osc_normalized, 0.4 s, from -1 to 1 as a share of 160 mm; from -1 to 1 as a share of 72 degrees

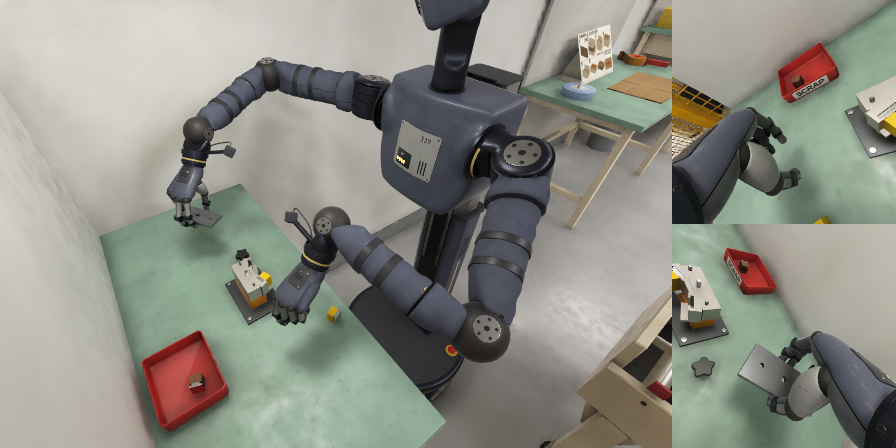R 592 -313 143, 0 0 -100, 84 54 0, 46, tips 15 16 124, 24 77 125, 6 77 125, -10 43 56, -22 42 51. L 528 80 107, 1 0 -100, -98 -19 -1, 26, tips 16 -19 124, 15 -75 125, 7 -43 74, -10 -40 66, -21 -39 60. Base. Camera 688 466 737, -43 -60 -68, -81 59 -1

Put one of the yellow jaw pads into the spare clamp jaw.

[0.000, 0.000, 0.000, 0.000, 0.000, 0.000, 0.33, 0.000, 0.000, 0.000, 0.000, 0.000, 0.000, 0.000, 0.000, 0.000, 0.000, 0.000, 0.000, 0.000, 0.000, 0.000, -0.379, 0.026, -0.081, 0.001, 0.001, 0.121, 0.47, 0.000, 0.000, 0.000, 0.000, 0.000, 0.000, 0.000, 0.000, 0.000, 0.000, 0.000, 0.000, 0.000, 0.000, 0.000, 0.000, 0.000, 0.000]
